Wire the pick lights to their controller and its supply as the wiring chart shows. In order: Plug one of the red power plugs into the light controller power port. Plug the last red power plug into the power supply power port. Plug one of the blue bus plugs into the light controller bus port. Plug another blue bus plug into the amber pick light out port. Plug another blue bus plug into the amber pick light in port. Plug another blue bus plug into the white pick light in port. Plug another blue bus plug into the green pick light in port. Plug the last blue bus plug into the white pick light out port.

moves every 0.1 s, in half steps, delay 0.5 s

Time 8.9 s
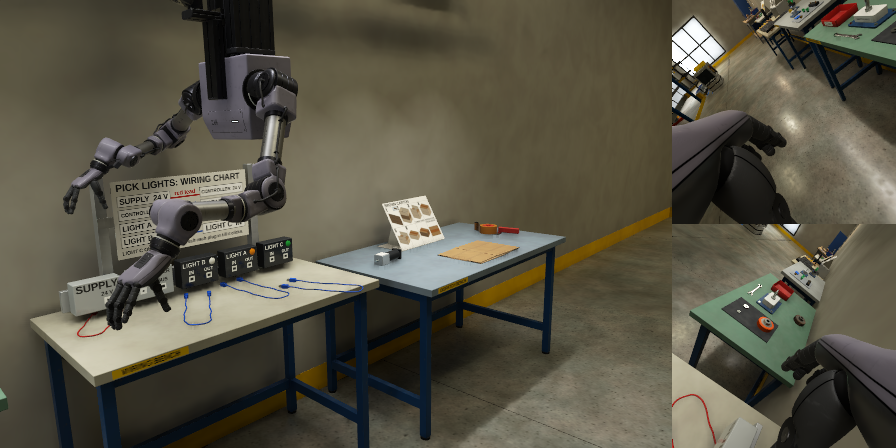C511 R282564703500600500428500430096t515488623i526605624m505606625r484606622l460602603e332504795 L394594519500600500572500570096t515512623i526395624m505394625r484394622l460398603e451544605

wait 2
Lr501511501l500502501
Lr504542494l505524507
Lr505563467l511553495
Lr503550447l512560467
Lr501521458l507537454
Lr500503480l501510466
Lr500501493l499498485
Lr500500495l500499494
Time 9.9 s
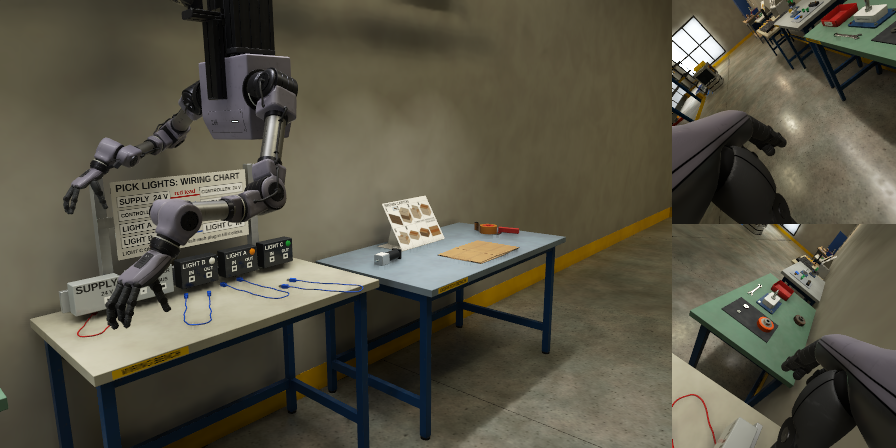C511 R282564703500600500428500430096t515488623i526605624m505606625r484606622l460602603e332504795 L394594519500600500572500570096t515512623i526395624m505394625r488439613l466426609e451544605

B500502500
B500509500
B500518500
B500528500
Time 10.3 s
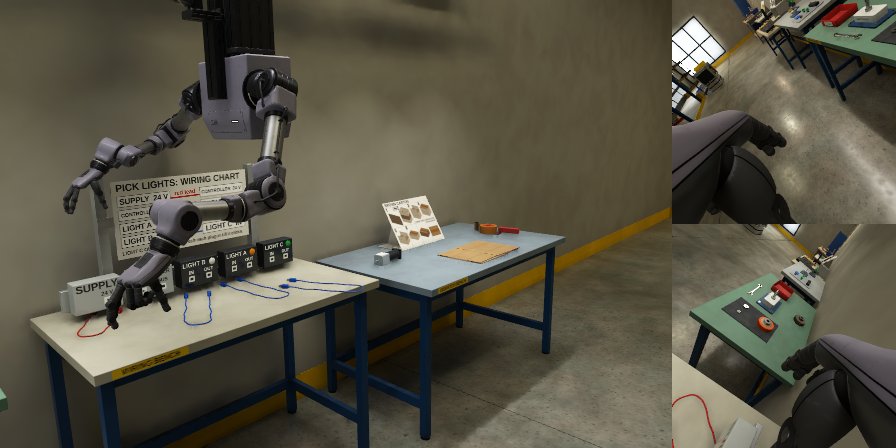C511 R282564703500600500428500430096t515488623i526605624m505606625r484606622l460602603e332504795 L394594519500600500572500570096t515512623i526395624m505394625r489461570l473462563e451544605

B500537501
B501545501
B501551500
B501556500
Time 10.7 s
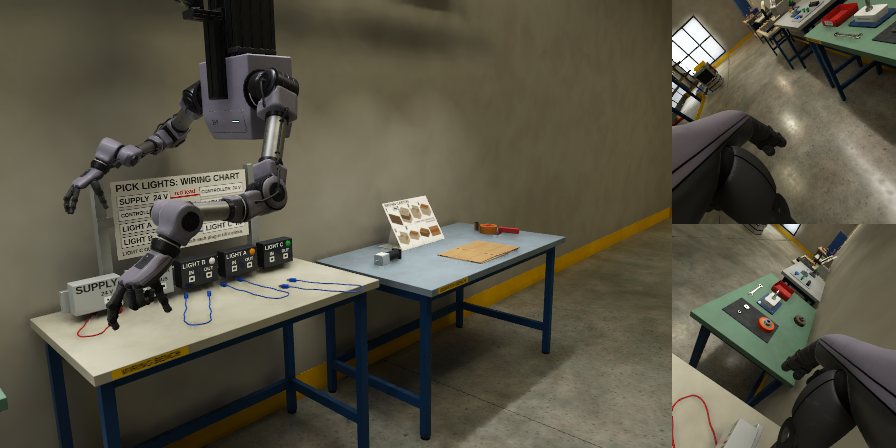C511 R285564700500600500428500430096t515488623i526605624m505606625r484606622l460602603e335504792 L396594517500600500572500570096t515512623i526395624m505394625r489460566l473462560e454544603

B500562501
B500564501
B500568500
B501568500
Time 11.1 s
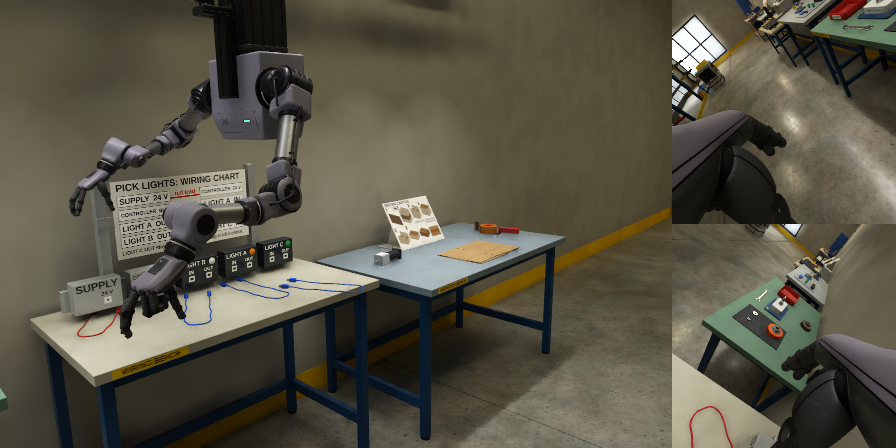C511 R297564686500600500428500430096t515488623i526605624m505606625r484606622l460602603e347504779 L409594503500600500572500570096t515512623i526395624m505394625r489460566l473462560e467544589

B501568501
B501568501
B500565501
B500561500
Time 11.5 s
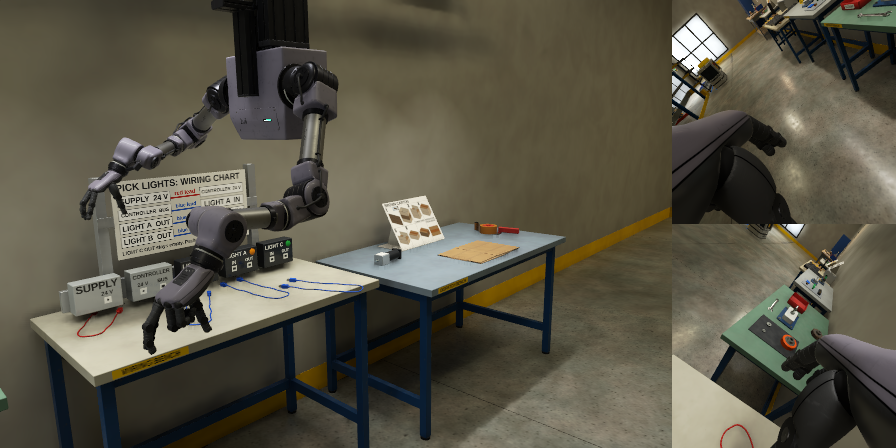C511 R317564666500600500428500430096t515488623i526605624m505606625r484606622l460602603e367504758 L429594483500600500572500570096t515512623i526395624m505394625r489460566l473462560e487544569

B500557500
B501551501
B501545501
B500537500
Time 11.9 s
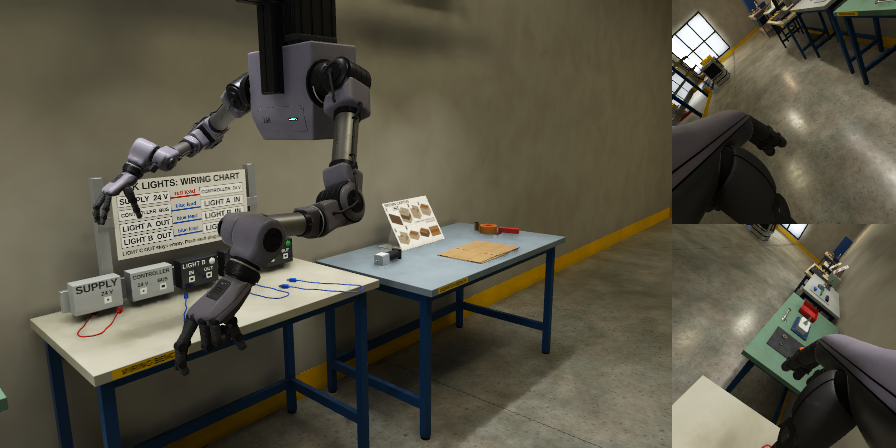C511 R338564644500600500429500430096t515488623i526605624m505606625r484606622l460602603e387504737 L450594461500600500571500570096t515512623i526395624m505394625r489460566l473462560e507544548

B500528500
B500520500
B500511500
hold
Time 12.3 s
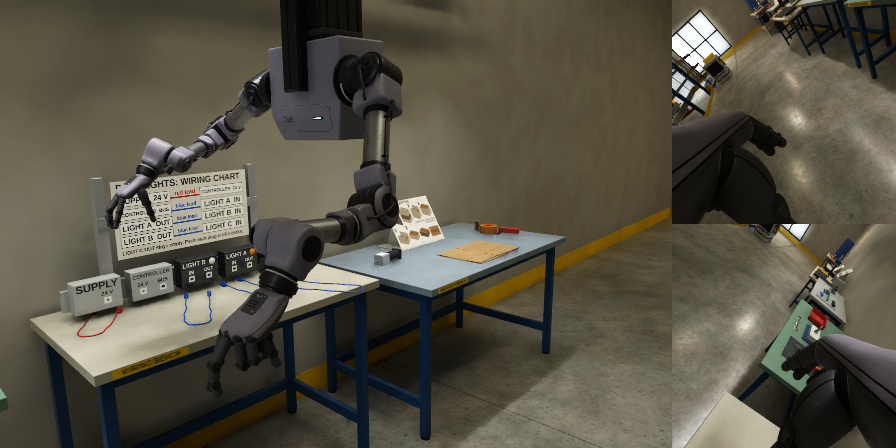C511 R354564627500600500429500430096t515488623i526605624m505606625r484606622l460602603e403504720 L466594444500600500571500570096t515512623i526395624m505394625r489460566l473462560e523544531

hold
hold
hold
hold
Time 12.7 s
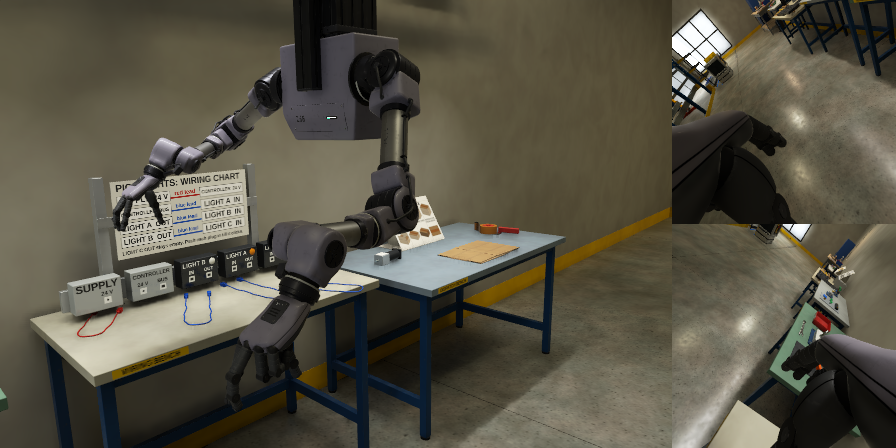C511 R360564620500600500429500430096t515488623i526605624m505606625r484606622l460602603e409504713 L473594437500600500571500570096t515512623i526395624m505394625r489460566l473462560e530544524

R519494484 L509498504500490502500t500499500i500501500m500501500
R542486467 L520496508501480504500t500496501i500504501m500505500
R562482453 L531496510499474504500t500492501i499507501m500508500
R567478448 L529494515499470506500t500490501i499509501m500510500
R570478443 L531494514501470506500t500489500i499510500m500511500
